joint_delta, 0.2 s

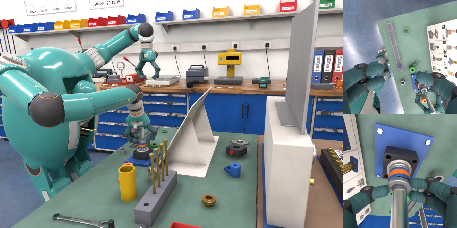R joints 73 41 -67 102 87 -71 -122, 399 6 84, -9 37 -92, -97 -26 -1, 30, tips 0 -26 130, 12 22 130, -12 21 131. L joints 127 93 -99 127 -62 87 40, 322 275 307, 0 0 -100, 96 -28 0, 48, tips 0 33 129, 12 -32 131, -12 -32 131. Torso joints 484. Base. Camera 843 -850 457, -33 91 -26, 94 33 -4

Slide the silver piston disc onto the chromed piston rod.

R500500500499501499500503t500497500i500502500m500502500 L500500500500500500500501t500500500i500500500m500500500 B500500500
